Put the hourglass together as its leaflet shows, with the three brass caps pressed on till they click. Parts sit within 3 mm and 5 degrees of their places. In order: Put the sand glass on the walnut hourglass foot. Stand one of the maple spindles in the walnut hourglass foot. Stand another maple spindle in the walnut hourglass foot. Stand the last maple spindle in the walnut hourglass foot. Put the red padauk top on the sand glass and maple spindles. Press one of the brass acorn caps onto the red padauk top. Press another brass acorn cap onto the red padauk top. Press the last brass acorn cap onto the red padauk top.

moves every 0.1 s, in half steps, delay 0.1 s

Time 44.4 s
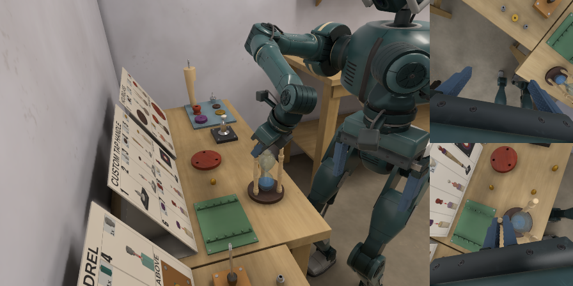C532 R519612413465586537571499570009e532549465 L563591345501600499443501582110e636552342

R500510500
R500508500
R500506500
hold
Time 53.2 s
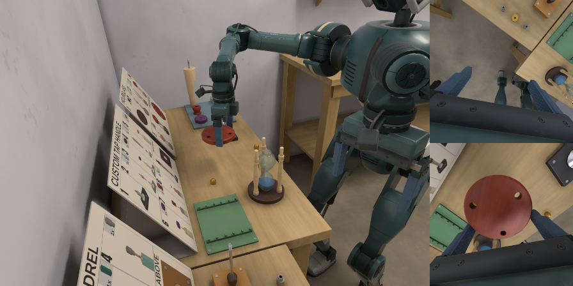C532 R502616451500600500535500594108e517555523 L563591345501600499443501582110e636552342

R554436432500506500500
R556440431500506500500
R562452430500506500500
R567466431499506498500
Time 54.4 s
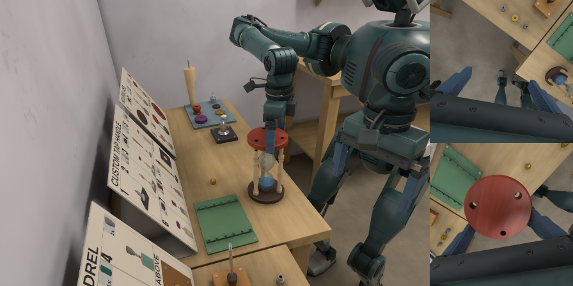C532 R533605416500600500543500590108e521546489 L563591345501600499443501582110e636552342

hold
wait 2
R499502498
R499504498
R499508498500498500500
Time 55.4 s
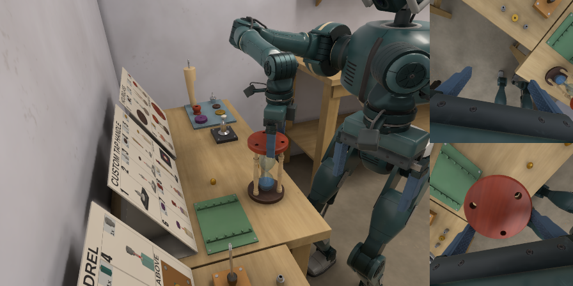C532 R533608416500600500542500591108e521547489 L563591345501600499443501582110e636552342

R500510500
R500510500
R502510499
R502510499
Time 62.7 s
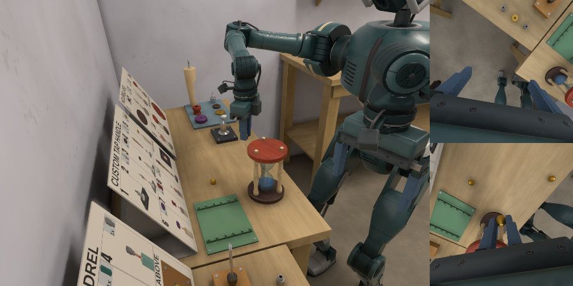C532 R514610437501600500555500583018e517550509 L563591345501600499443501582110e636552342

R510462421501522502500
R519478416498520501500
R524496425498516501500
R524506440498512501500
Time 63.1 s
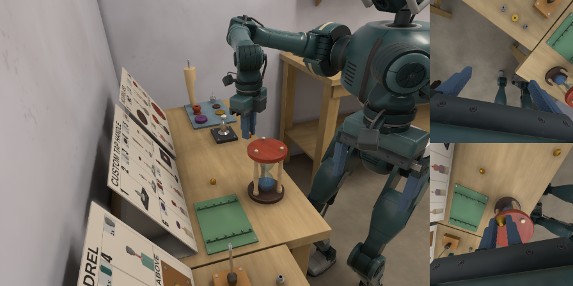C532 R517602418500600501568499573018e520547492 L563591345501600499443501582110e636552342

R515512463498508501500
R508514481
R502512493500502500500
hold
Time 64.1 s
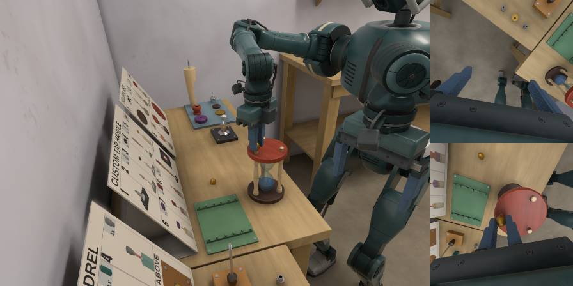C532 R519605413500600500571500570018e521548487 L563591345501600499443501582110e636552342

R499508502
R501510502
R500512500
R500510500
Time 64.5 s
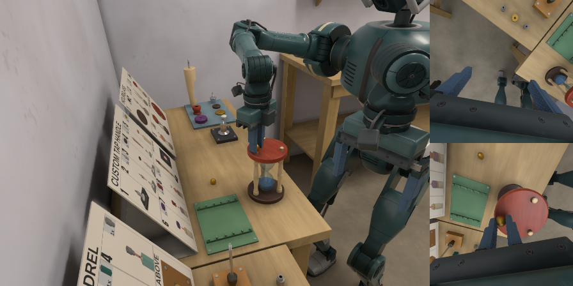C532 R519608413500600500571500570018e521549487 L563591345501600499443501582110e636552342

R500510500
R500510500
R500510500
hold
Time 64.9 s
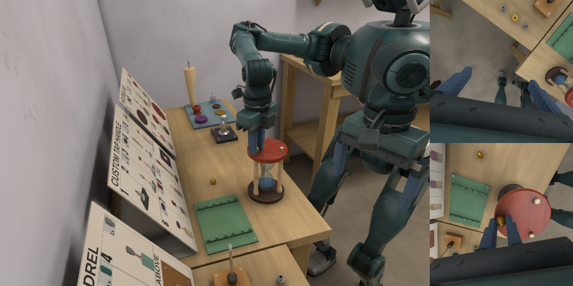C532 R519609413500600500571500570018e520550487 L563591345501600499443501582110e636552342

hold
R500504500500500500515
R500502500
R500500500
hold
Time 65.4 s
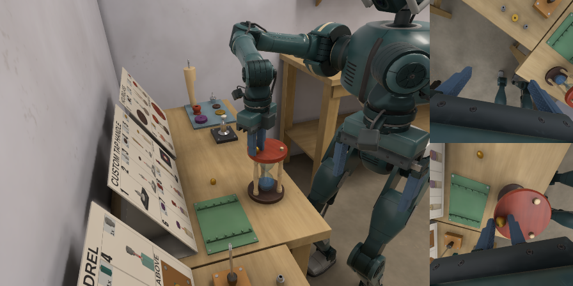C532 R519609413500600500571500570033e520550487 L563591345501600499443501582110e636552342

hold
hold
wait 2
R500496500
R498490501
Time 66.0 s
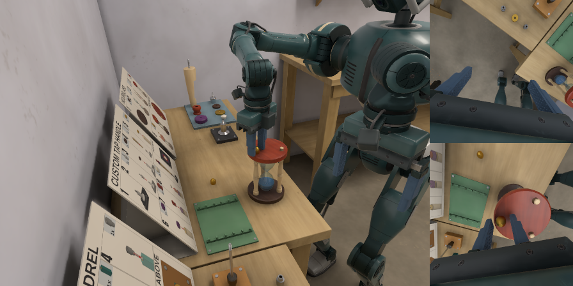C532 R519609413500600500571500570033e521550487 L563591345501600499443501582110e636552342

R495482503
R488480509
R470490520
R450504532
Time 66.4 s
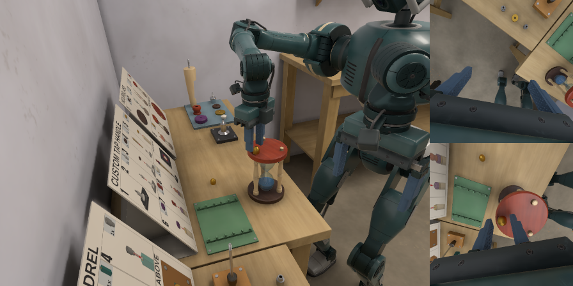C532 R515605416500600500571500570033e520549489 L563591345501600499443501582110e636552342

R435524542
R428544548e487518537
R429564545
R436576540
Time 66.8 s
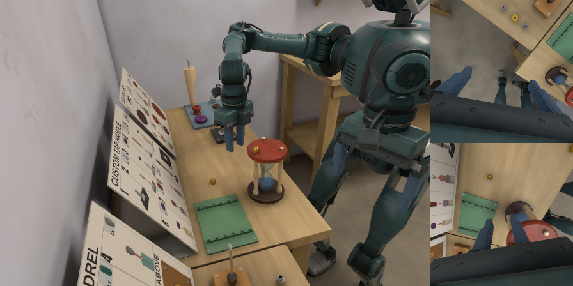C532 R502614425500600500571500570033e517553497 L563591345501600499443501582110e636552342

R445590535
R450592532
R456586528
R462572522500500500500
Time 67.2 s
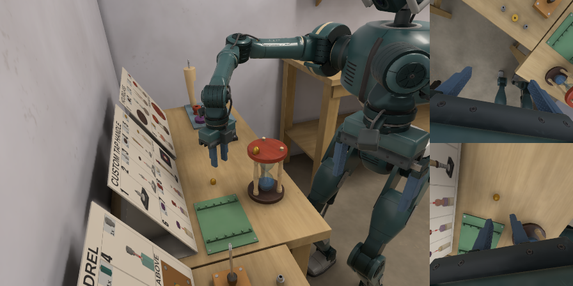C532 R491633432500600500572500570033e516563500 L563591345501600499443501582110e636552342

R475552517
R484532510
R493514504
R498504501
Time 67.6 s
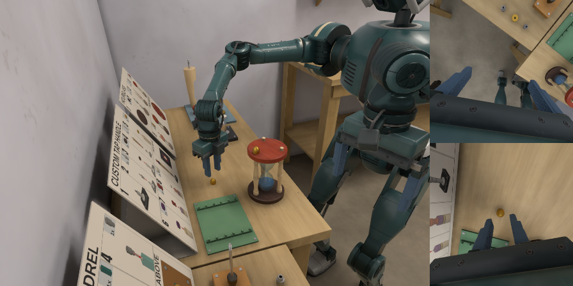C532 R487641435500600500572500570033e515567501 L563591345501600499443501582110e636552342

hold
hold
R500508500
R499520498
R501536498
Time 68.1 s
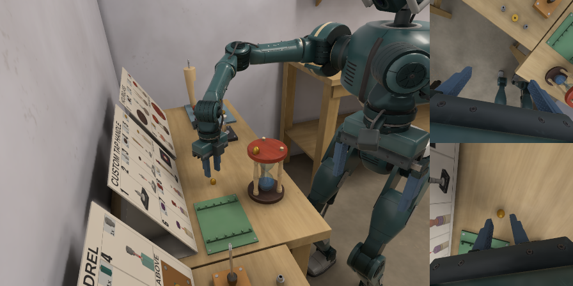C532 R487643435500600500572500570033e515568500 L563591345501600499443501582110e636552342

R501544498
R502536499
R500524500
hold
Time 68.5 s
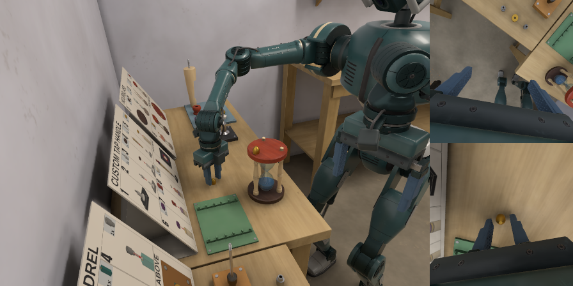C532 R487650435500600500572500570033e516572499 L563591345501600499443501582110e636552342

hold
hold
R500500500500500500467
hold
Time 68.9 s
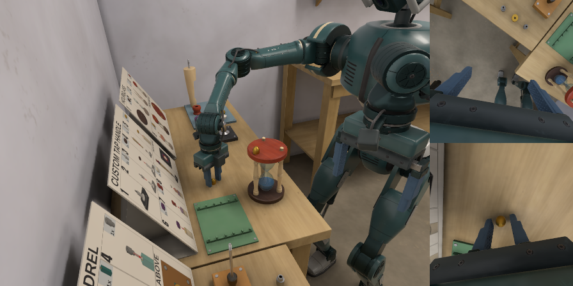C532 R487651435500600500572500570032e516572499 L563591345501600499443501582110e636552342

hold
hold
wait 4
R502496499
R502490499
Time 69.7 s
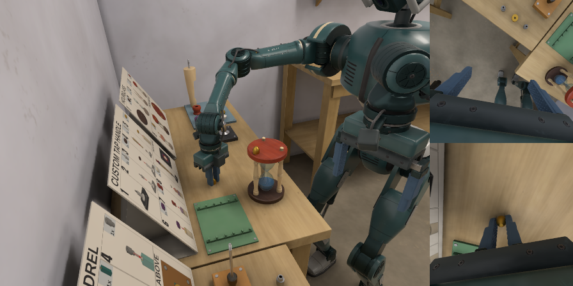C532 R487651435500600500572500570018e516572499 L563591345501600499443501582110e636552342

R502476499
R504462501
R515444502
R527430501
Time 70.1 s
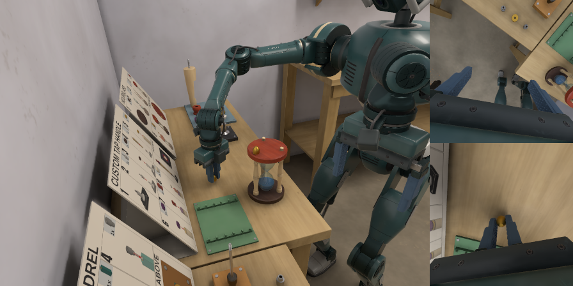C532 R489643434500600500572500570018e515568501 L563591345501600499443501582110e636552342

R540416502e502446522
R546408502e504442522
R550404503e504452524
R554404500e507452517
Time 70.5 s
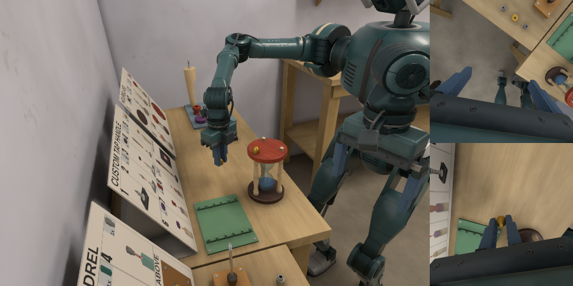C532 R498624434500600500571500570018e516557506 L563591345501600499443501582110e636552342

R560412499e507456513
R567420497e508462506
R576438490e508466500
R585454484
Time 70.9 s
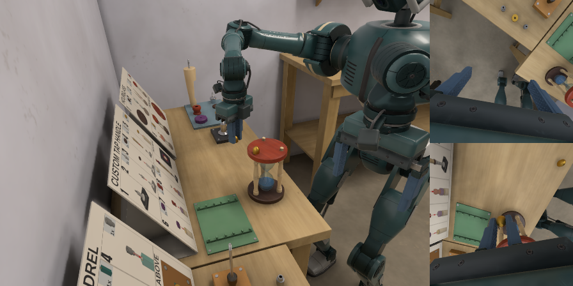C532 R510608434500600500571500570018e518549507 L563591345501600499443501582110e636552342

R578474482
R563490481
R542504487
R523508492
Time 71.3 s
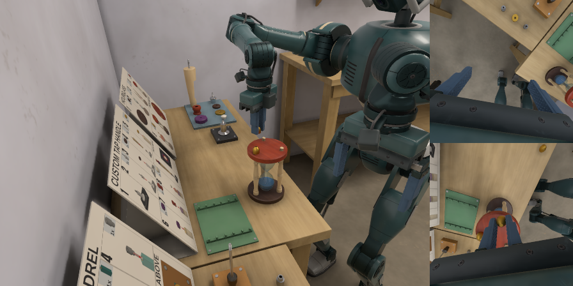C532 R526603430500600500571500570018e519545503 L563591345501600499443501582110e636552342

R508510498
R502508499
hold
hold
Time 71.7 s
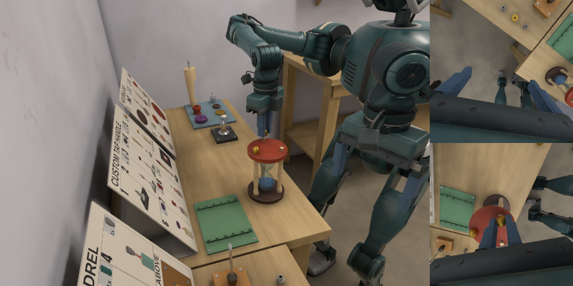C532 R527605429500600500571500570018e518546502 L563591345501600499443501582110e636552342

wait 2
R498504499
R498506499
R498506499
R500506500
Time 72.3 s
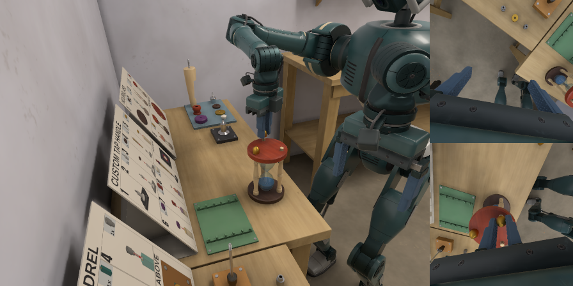C532 R527606429500600500571500570018e518547502 L563591345501600499443501582110e636552342

R500508500
R500510500
R500512500
R500512500
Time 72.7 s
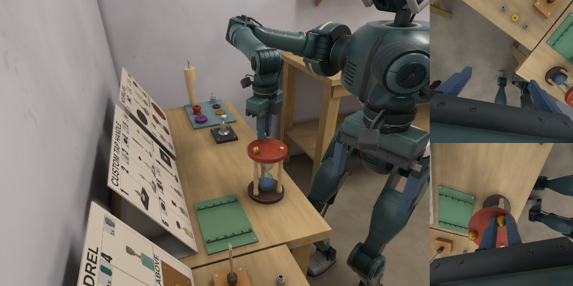C532 R527608429500600500571500570018e518548502 L563591345501600499443501582110e636552342

R500510500
R500508500
hold
R501506502500500500500
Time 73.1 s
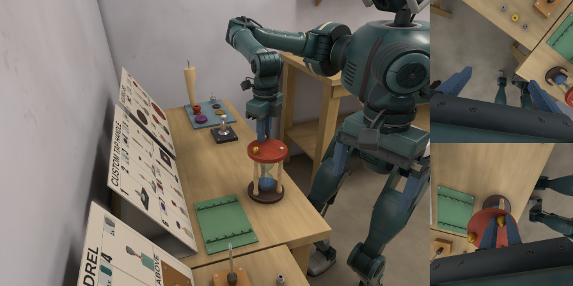C532 R527609429500600500571500570018e518548502 L563591345501600499443501582110e636552342

hold
hold
R500504500502500499515
R500502500
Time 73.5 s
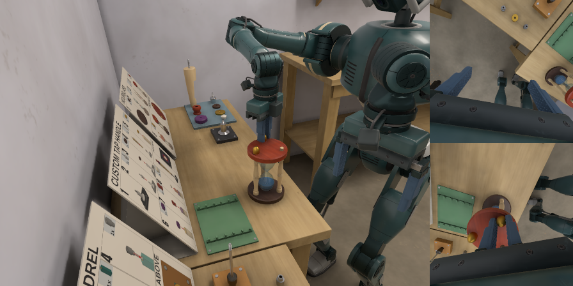C532 R527609429500600500571500570019e518548502 L563591345501600499443501582110e636552342

R500500500500500500500
hold
hold
hold
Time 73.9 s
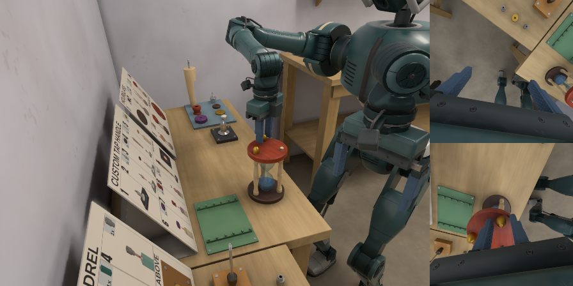C532 R527609429500600500571500570033e518548502 L563591345501600499443501582110e636552342

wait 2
R500496500
R498492501
R497486505
R494484510
R488496526
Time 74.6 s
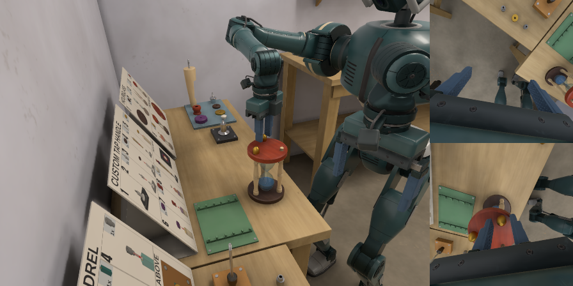C532 R526607430500600500571500570033e518547503 L563591345501600499443501582110e636552342

R485514543
R486536564e496514563
R489550577e499520575
R498556587e503528582
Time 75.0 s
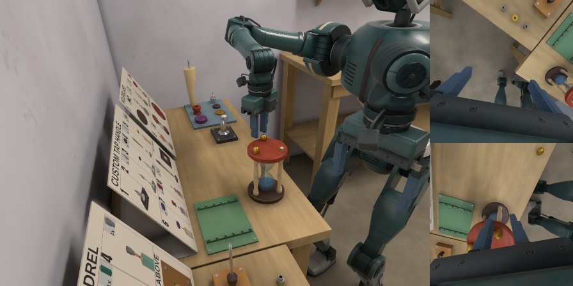C532 R524613442500600500571500570033e517550516 L563591345501600499443501582110e636552342

R507558589e507532583
R513560590e513532588
R515560589e519534588
R515560589e525536588
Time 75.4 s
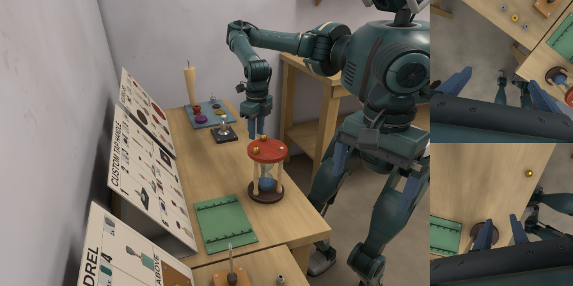C532 R526624459500600500571501570033e520557535 L563591345501600499443501582110e636552342

R513560588e532534581
R513556579499500498500
R511546565
R508532546
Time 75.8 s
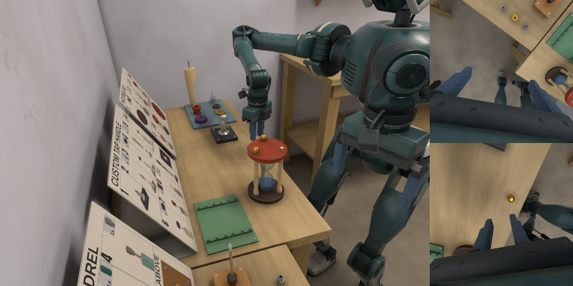C532 R529637477500600500571500570033e528564551 L563591345501600499443501582110e636552342

R506520530
R502508514
hold
hold
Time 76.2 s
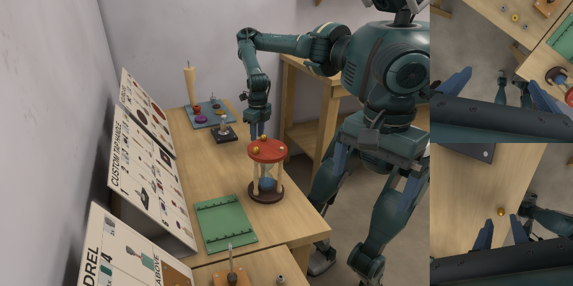C532 R529641483500600500571500570033e530566555 L563591345501600499443501582110e636552342

hold
R499510498
R499522498
R499536498
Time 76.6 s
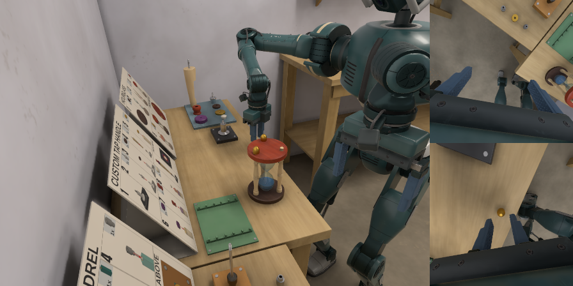C532 R529643483500600500571500570033e529566554 L563591345501600499443501582110e636552342

R500542500
R500536500
R500524500
R499512498
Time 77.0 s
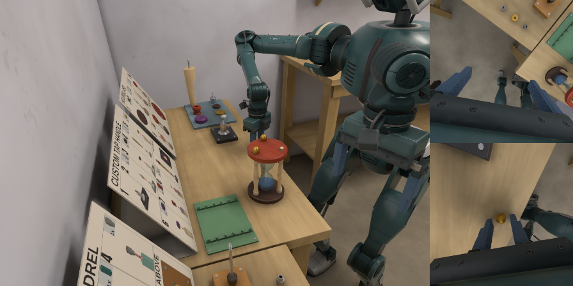C532 R529651483500600500571500570033e528568552 L563591345501600499443501582110e636552342

hold
hold
R501500502500500500467
hold
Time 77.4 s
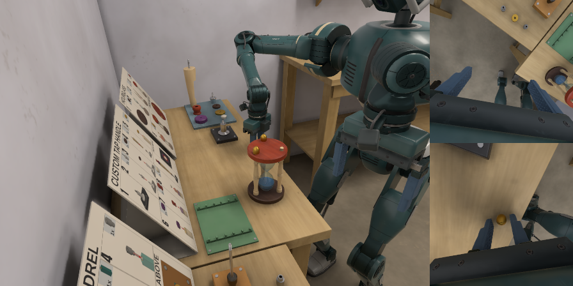C532 R529651483500600500571500570028e528568551 L563591345501600499443501582110e636552342

hold
hold
hold
hold
R500496500
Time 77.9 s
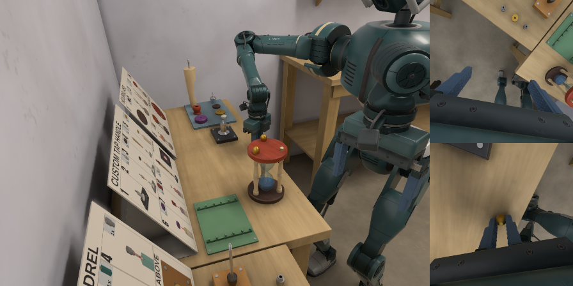C532 R529651483500600500571500570018e528568552 L563591345501600499443501582110e636552342

R499488498
R501478496
R502466491
R504454476
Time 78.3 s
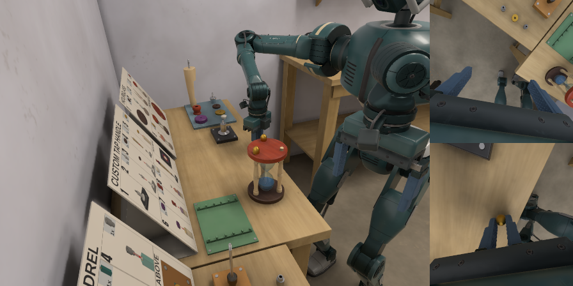C532 R530645481500600500572500570018e528567552 L563591345501600499443501582110e636552342

R510444460e480474464
R514436443e471464446
R515430432
R516428426
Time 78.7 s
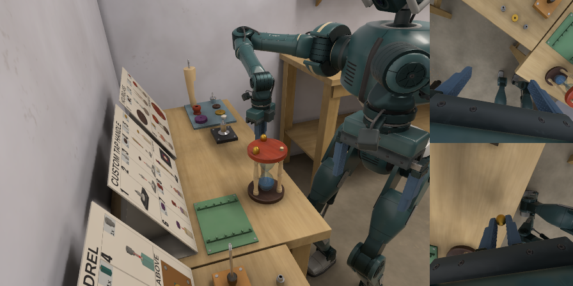C532 R532631468500600500571500570018e523561542 L563591345501600499443501582110e636552342

R517428423500500500500
R518430421
R518432421
R520432418500500500500e492454415
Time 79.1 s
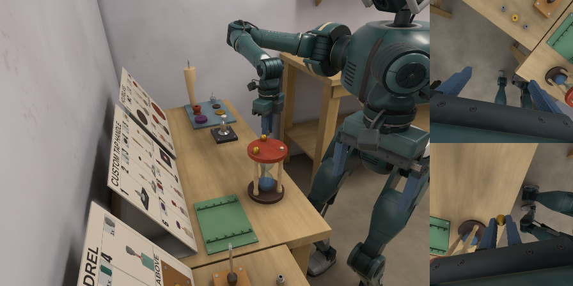C532 R536617453500600500571500570018e518552524 L563591345501600499443501582110e636552342

R518434421e500454415
R515440415
R510452413
R502468406
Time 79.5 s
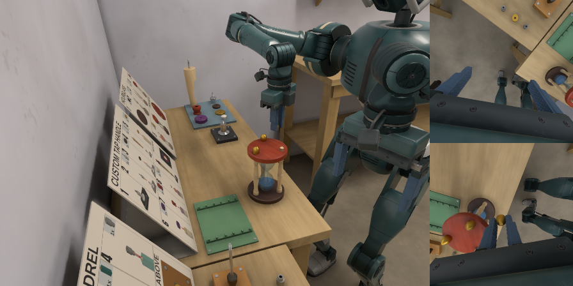C532 R539604435500600500571500570018e519544506 L563591345501600499443501582110e636552342

R496484406
R492498415
R490506430
R493512456
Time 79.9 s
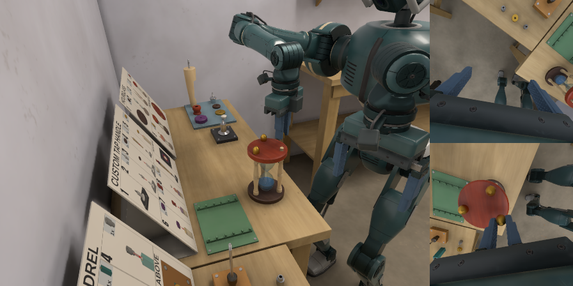C532 R537603416501600500571499570018e521544489 L563591345501600499443501582110e636552342

R497514480
R498512494
R498508499
hold
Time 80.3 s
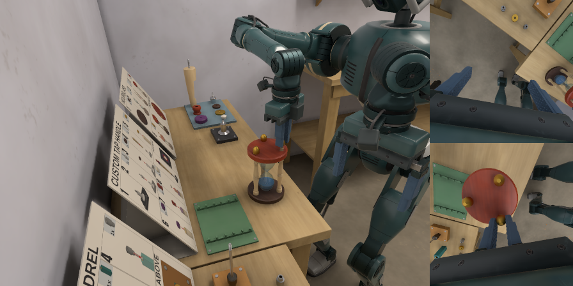C532 R537605414500600500571500570018e522546487 L563591345501600499443501582110e636552342

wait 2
R500502500
R502504499
R504508499
R502510499
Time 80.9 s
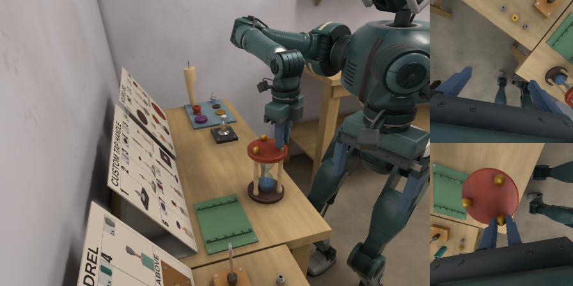C532 R537606414500600500571500570018e522546486 L563591345501600499443501582110e636552342

R500510500
R500510500
R500510500
R500510500
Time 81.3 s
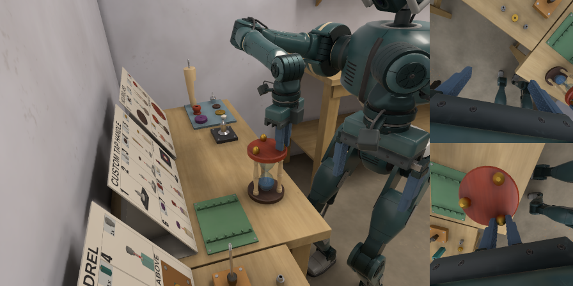C532 R537608414500600500571500570018e521547486 L563591345501600499443501582110e636552342

R500510500
hold
hold
R499504502502500499515
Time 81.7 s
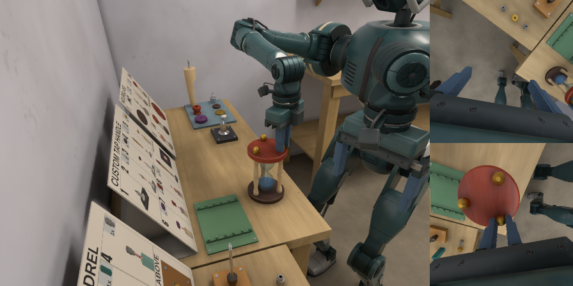C532 R537608414500600500571500570018e521547486 L563591345501600499443501582110e636552342

R499502502
R500500500500500500500
hold
hold
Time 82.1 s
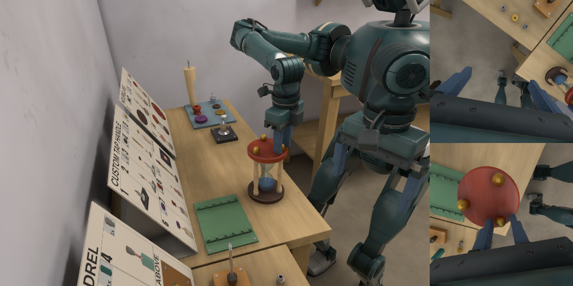C532 R537609414500600500571500570033e521548486 L563591345501600499443501582110e636552342

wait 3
R500496500
R500490500e504488499
R500480500
R501468504
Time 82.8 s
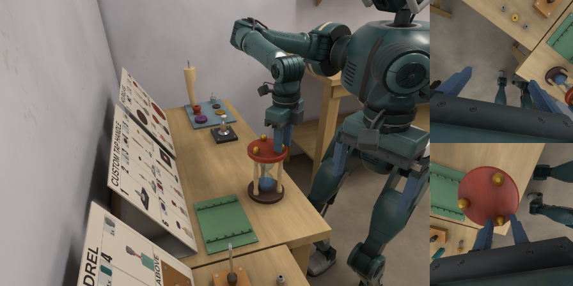C532 R537606414500600500571500570033e522546486 L563591345501600499443501582110e636552342

R504452514
R504440522
R507436527
R508438529
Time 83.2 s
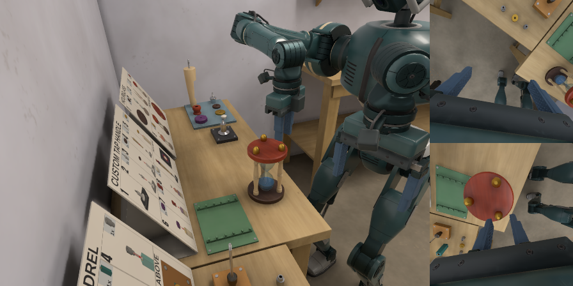C532 R538596417500600500571500570033e522540491 L563591345501600499443501582110e636552342

R506454523
R504472515
R502486506
hold
